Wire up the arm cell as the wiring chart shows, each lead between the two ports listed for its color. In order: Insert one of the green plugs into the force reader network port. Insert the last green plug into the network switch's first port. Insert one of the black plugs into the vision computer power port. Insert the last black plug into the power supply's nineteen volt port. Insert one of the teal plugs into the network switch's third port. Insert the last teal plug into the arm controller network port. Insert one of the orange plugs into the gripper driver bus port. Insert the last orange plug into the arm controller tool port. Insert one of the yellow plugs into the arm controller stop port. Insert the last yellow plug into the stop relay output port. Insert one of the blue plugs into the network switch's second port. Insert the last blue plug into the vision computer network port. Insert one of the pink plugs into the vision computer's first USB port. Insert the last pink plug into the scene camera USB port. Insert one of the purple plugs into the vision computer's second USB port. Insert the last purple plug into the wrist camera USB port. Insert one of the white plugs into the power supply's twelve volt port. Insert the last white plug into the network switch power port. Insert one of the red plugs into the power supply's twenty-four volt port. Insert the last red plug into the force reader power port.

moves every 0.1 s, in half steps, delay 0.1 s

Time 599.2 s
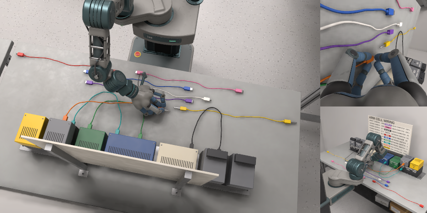C570 R501803354570569483531449420009t500480656i511500651m500508651r480500656e448702403

Rt500521488i479500485m500479485r533500478
Rt500521488r533500478
Rt500522488i478500485m500478484r534500477
Ri477500484
hold
R498492501500504500500t500522487m500478483r535500476
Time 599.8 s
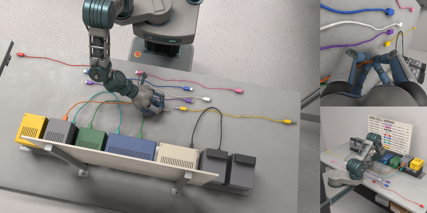C570 R501803354570569483531449420007t500481655i510500651m500507651r480500656e448702403

R496476501500510500500
R488458501500516500500
R478444500502524499500e498456557
R462434502504530499500e494456572
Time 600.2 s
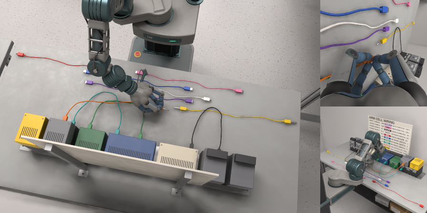C570 R498795354567569475521449416007t500481655i510500651m500507651r480500656e448695411

R443430503504536499500
R429432503505538497500
R419438503505536497500
R409444502505536497500
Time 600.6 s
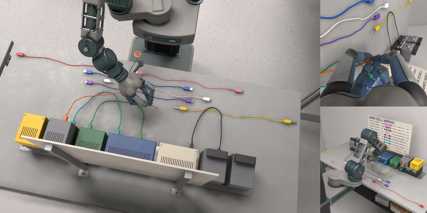C570 R483780354559570460496453412007t500481655i510500651m500507651r480500656e445686428

R402452502505536497500
R397462503507534495500
R395470502504532495500
R392480502504532495500
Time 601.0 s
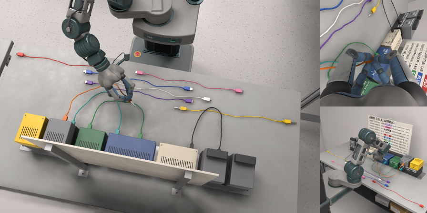C570 R461771354549570448472456415007t500481655i510500651m500507651r480500656e441683439

R390490503504532495500
R392500502504530495500
R392510502502530496500
R391520505502532496500
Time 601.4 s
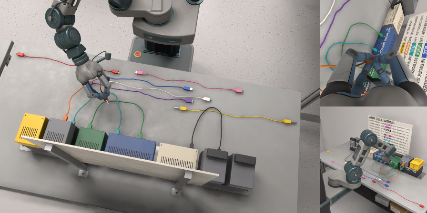C570 R437771355539569439451460423007t500481655i510500651m500507651r480500656e434684442

R394528505502534496500
R397536503501534494500e459526504
R402546502503534493500
R406554502501536494500
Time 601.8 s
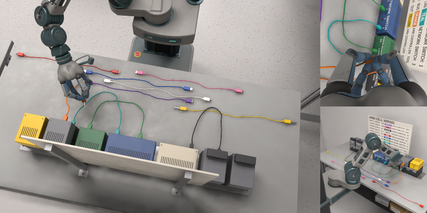C570 R414778355526569433431464437007t500481655i510500651m500507651r480500656e425689443

R411558494501538494500
R420558490501538494500
R430552483499536496500
R449542475499530498500
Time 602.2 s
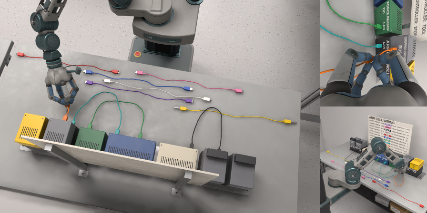C570 R396791353510568428415468458007t500481655i510500651m500507651r480500656e418696438

R467530467500524500500
R482516471500516500500
R494506485
hold
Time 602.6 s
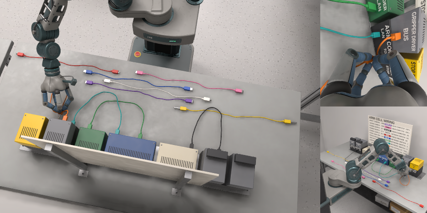C570 R391795348502568427410469468007t500481655i510500651m500507651r480500656e417699433

hold
hold
R498500501501500502500
R495500503
R493502505
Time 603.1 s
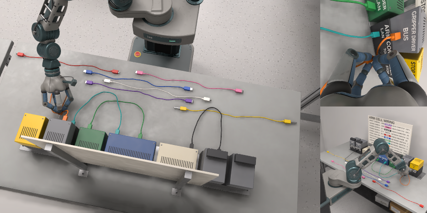C570 R390795348502569427411468468007t500481655i510500651m500507651r480500656e417699433

R493502505
R497500502
hold
hold
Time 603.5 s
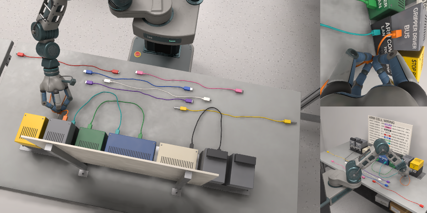C570 R389795349502569427411468468007t500481655i510500651m500507651r480500656e417699433

R504500492
R509498484500498500500
R506498484
R499500488
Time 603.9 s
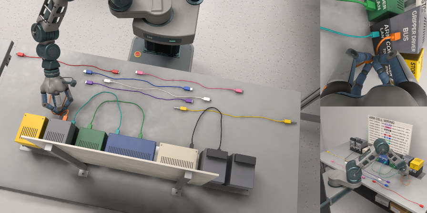C570 R390795346502569427411468467007t500481655i510500651m500507651r480500656e417699432

R497500492
R499500491
R500500490
R499500491
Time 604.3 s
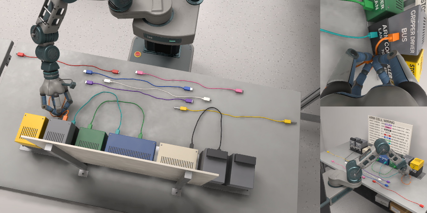C570 R390795344502569427411468467007t500481655i510500651m500507651r480500656e417700430

R499500491
R499498491
hold
R499500498
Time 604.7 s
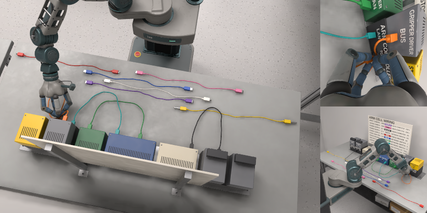C570 R390795343502569427411468467007t500481655i510500651m500507651r480500656e417700429

hold
hold
R500500493
R498500487
R497500485
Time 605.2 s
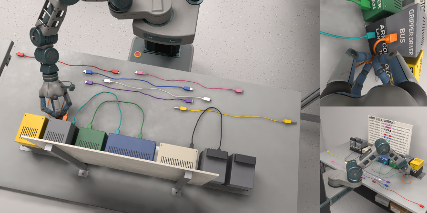C570 R389795342502569428411469467007t500481655i510500651m500507651r480500656e417701429

R497498482
R497500478
R495502479
R497498478
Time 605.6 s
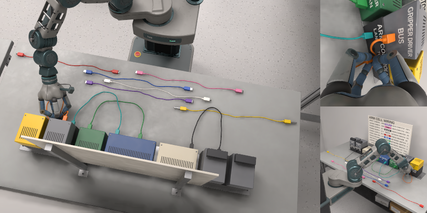C570 R389795339503569428411469467007t500481655i510500651m500507651r480500656e416702427

R496500473
R496500469
R494500470
R495500479
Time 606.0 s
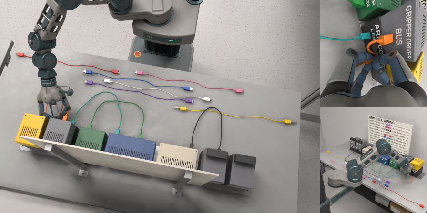C570 R388795337503570428411469467007t500481655i510500651m500507651r480500656e416703425

hold
R498498490
R499498496
R500498500
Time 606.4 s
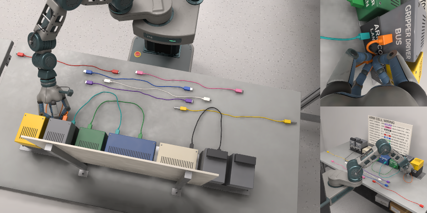C570 R388795337503569428411469467007t500481655i510500651m500507651r480500656e416702425

R502498503
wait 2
R500498500
Rt500515492i486500491m500487491r526500484
R502498499t500501499i504500501m500506502r507500496
